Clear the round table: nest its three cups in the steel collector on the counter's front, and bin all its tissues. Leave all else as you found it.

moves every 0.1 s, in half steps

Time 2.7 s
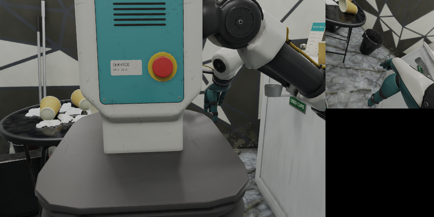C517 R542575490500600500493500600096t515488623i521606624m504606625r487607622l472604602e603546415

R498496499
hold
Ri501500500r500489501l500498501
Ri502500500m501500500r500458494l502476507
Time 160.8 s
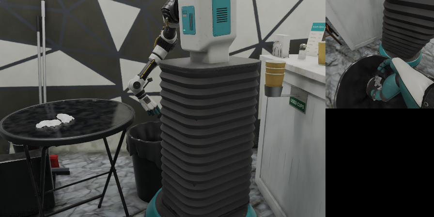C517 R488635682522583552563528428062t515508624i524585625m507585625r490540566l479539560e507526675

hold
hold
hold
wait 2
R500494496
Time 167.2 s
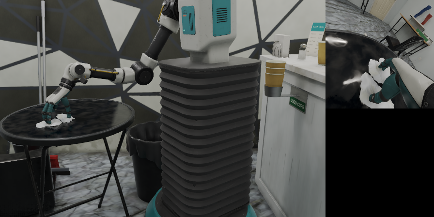C517 R385601557498600499435498424080t515498624i524593625m507594625r490540566l479539560e475559603

Rt500508500i500494500m500495500
Rt500508500i500494500m500495500
Rt500508500i500494500m500495500
Rt500508501i500494500m500495500
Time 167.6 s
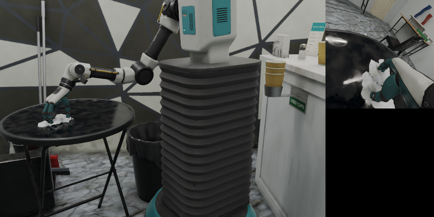C517 R385601558499600499435498424067t515504624i524585625m507587625r490540566l479539560e475559603

Rt500508501i500494500m500495500
Ri500495500m500495500
Rt500506500i500495500m500495500
Ri500495500m500495500
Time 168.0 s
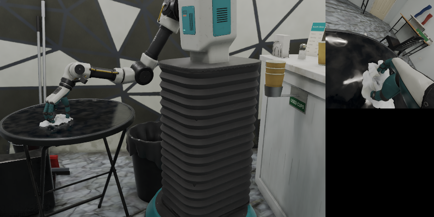C517 R385601558499600499435498424059t515505624i524578625m507581625r490540566l479539560e475559603

Rt500506500i500495500m500495500
Rt500507500i500496500m500495500
Ri500496500m500495500
Rt501507500i500496500m500495500
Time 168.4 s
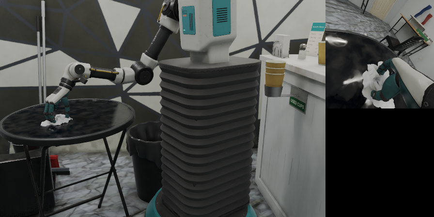C517 R385601558499600499435498424052t514507624i524573625m507575625r490540566l479539560e475559603

Rt501507500i500496500m500495500
Rt501507500i500496500m500495500
Rt501508500i500496500m500495500
Rt501507501i500496500m500495500
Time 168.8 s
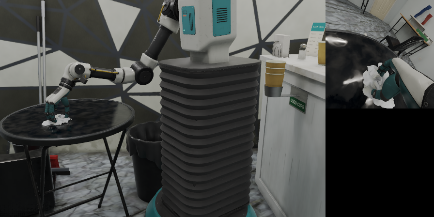C517 R385601558499600499435498424043t514511624i524568625m507568625r490540566l479539560e475559603

Rt501507501i500496500m500495500
Rt501507500i500496500m500495500
Rt501507500i500496500m500495500
Rt500508500i500496500m500495500
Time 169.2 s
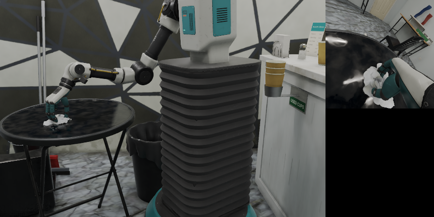C517 R385600558499600499435498424034t515513624i524563625m507562625r490540566l479539560e475559603

Rt500508500i500496500m500495500
Ri500496500m500495500
Rt501508500i500496500m500495500
Rt501508500i500495500m500495500
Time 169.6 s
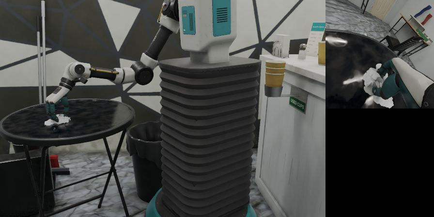C517 R385600558499600499435498424025t514517625i524558625m507556625r490540566l479539560e475559603

Rt501508500i500495500m500495500
Rt501509500i500495500m500495500
Rt500509500i500495500m500495500
Rt500510500i500495500m500494500
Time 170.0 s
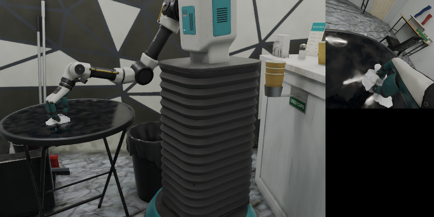C517 R385600558498600499435498424014t515522625i524552626m507550626r490540566l479539560e475559603

Rt500510499i500495499
Rt501511500i500495499
Rt501510499
Rt501509500
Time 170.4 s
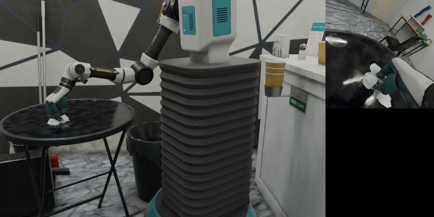C517 R385600558498600499435498424000t514531625i524546624m507546626r490540566l479539560e475559603

R503506499t501510499
R503498499
R503486499t500510499
R503460499t501511497i499498499m499497498
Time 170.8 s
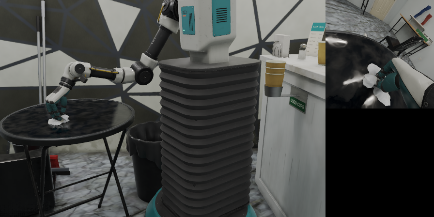C517 R385599558499600498435498424000t515535626i524547625m507548626r490540566l479539560e475559603

R503434499t502522492i497492497m498491495r500500497l500500498
R503420499t504533485i495487494m497485491l501500497
R503422499t504535483i494486493m498485490r500500497
R503442499r500500497l501501497
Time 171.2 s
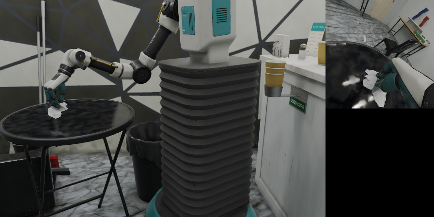C517 R385584557498600498435497424000t515536625i523547624m506547626r490540563l479539557e473557605

R503460499r500500497
R502478501r500500497l500500498
Rr500500497l500500498
Ri494486493l500500498
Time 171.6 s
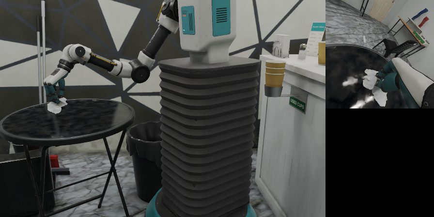C517 R385580558498600498435497424000t515536625i524546624m506547626r490540559l479540554e471556605

Rr500501497l500501498
Rl500501498
hold
R505496503r499501499l500501499
R514494513501502498500l500501499
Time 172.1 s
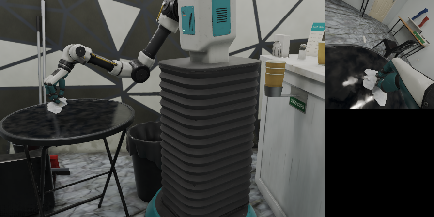C517 R386580558498600498435498424000t515536625i524547624m506547626r490541556l478542551e471556605

R524492529506504496500r500502499
R539490552510504494500
R555488571512506493500
R565488578517506493500
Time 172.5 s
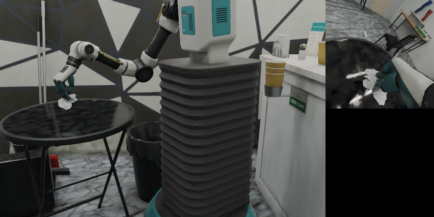C517 R395579571503600506432506427000t515536625i524547625m506547626r490543556l478542551e475557616

R568490580520506490500
R569492578523506489500
R571494579526508488500
R570498581526508488500
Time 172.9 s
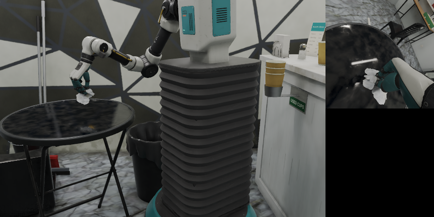C517 R410578588510597522429523433000t515536625i524547625m506547626r490543556l478542551e481555634

R568500580528508487500t504534484
R568502580530510488500
R568502580534510490500
R565502581534510490500
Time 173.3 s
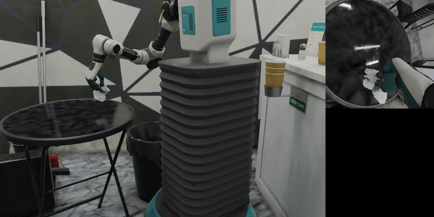C517 R424578607520588542427542446000t515536625i524547625m506547626r490543556l478542551e486546652

R564504580536510491500
R565508582536510491500
R564514580535510492500
R565518578533510492500
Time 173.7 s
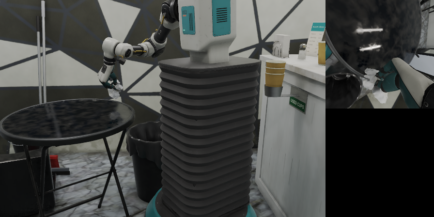C517 R438581625528574561427558464000t515536625i524547625m506547626r490543556l478542551e490533667

R567526572531510491500
R569538569525510490500
R567550564519510489500
R564556560512508490500
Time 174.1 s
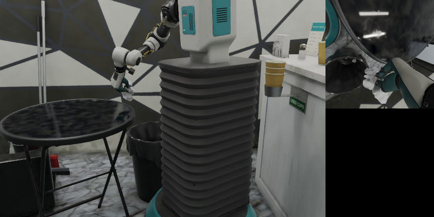C517 R453589640538561570430568479000t515536625i524547625m506547626r490543556l478542551e495523674

R564564556506508492500
R560566556502508492500
R557570557497508492500
R550570558496506494500
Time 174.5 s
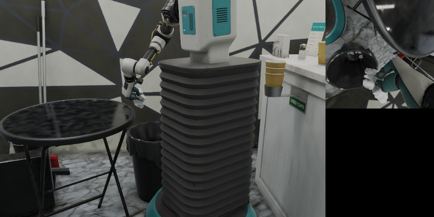C517 R466604653545558568433572484000t515536625i524547625m506547626r490543556l478542551e502517679

R547574558493506497500
R545574558490506497500
R544574561489506499500
R546572565488506501500
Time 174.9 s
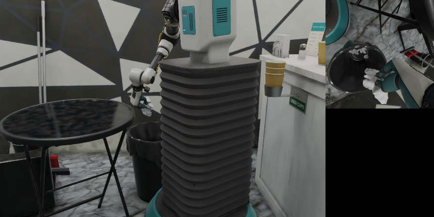C517 R476621666550561562433572482000t515536625i524547625m506547626r490543556l478542551e513519679

R548564566488506501500
R550556562490506502500
R548548557493504501500t504532485i495488494m498487491
R535532542495502502500t501513495i500505501m500504498r500499502l500499501
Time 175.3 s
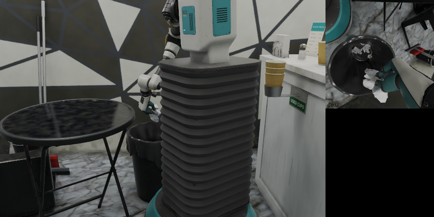C517 R486633679552565556432571480000t515537625i524548625m506548626r490543556l478542551e522520678

R523516527497502501500t500483501i504529504m501531503r500498507l501499504
R510506512t500465500i501540501m500541500r500498506l501498508
Rt500461501i500536499m499533500r500499507l501498506
R499496497t500477498i498519497m499518497r500499505l500499504
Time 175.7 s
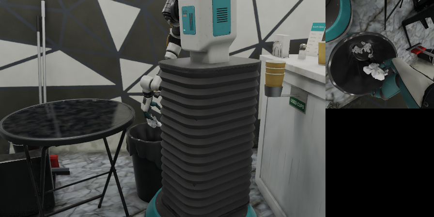C517 R488635682552566555432570480068t515505625i525588627m506588626r490540564l479539558e524521678

Rt500492499i498507498m500507499r500500502
Rr500500501l500500501
hold
hold
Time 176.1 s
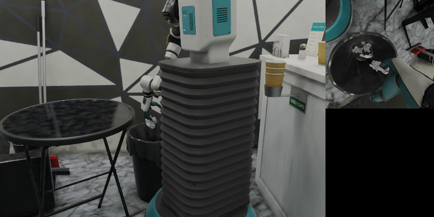C517 R488635682552566555432570480076t515501624i524592625m506592625r490540566l479539559e524521678

hold
R497496496
hold
R497496496
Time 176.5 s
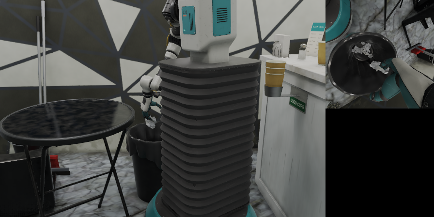C517 R488635682552566555432570480076t515501625i524592625m506592625r490540566l479539559e524521678

hold
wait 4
R499500497501504503500t500498500i500503500m500503500
R498502495504510506500t500487499i500513500m500514500
R498504490507516512500
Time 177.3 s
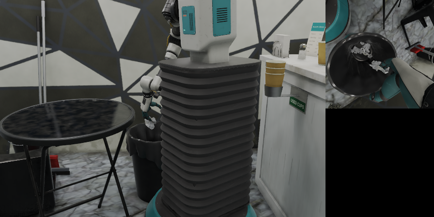C517 R487635681552566554430569483086t515496625i524598626m507597626r490540566l479539559e525522677

R496506489510522516500
R500508491512526517500i500502499
R503508493513526520500
R505506494512526521500
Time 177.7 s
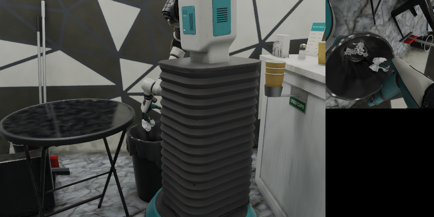C517 R487638679553569550420560501096t515488623i523602625m506606626r490540566l479539559e530528673

R506506492512528521500
R505506494512528521500
R505506494511526523500
R507504495510524525500
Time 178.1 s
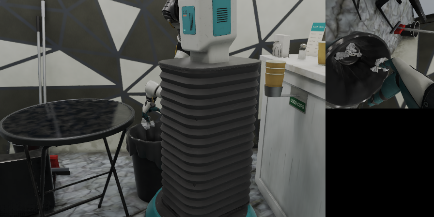C517 R488640678550574545414545523096t515488623i523602625m506606626r490540566l479539559e537532669

R508506493509524527500
R508506493509524527500
R508506493509524527500
R508506493507524526500
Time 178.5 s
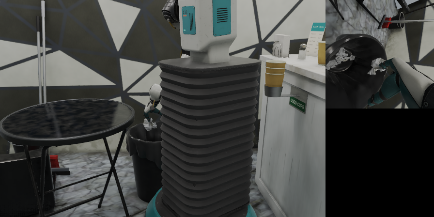C517 R490642677543580541413525541096t515488623i523602625m506606626r490540566l479539559e543536663

R508506493507522526500
R508506493509522527500
R508506493508522529500
R508506493508522529500
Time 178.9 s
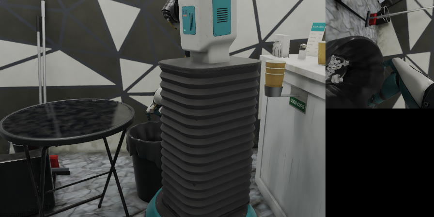C517 R491644675533586540418505557096t515488623i523602625m506606626r490540566l479539559e547540657

R510506494508522529500
R510506494509520527500
R512504497508518524500
R512502499507512519500
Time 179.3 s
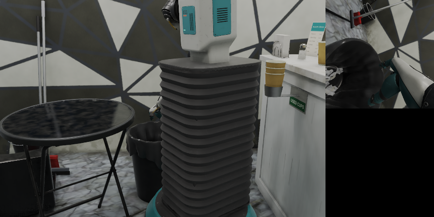C517 R493646675521589541428486568096t515488623i523602625m506606626r490540566l479539559e550544651

R507498499506508512500
R504498497502504505500
hold
hold
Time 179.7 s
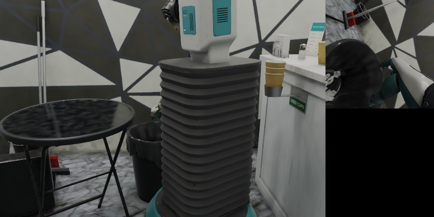C517 R494646675518589542432481570096t515488623i523602625m506606626r490540566l479539559e551545650

R500496500
hold
hold
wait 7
R493488501
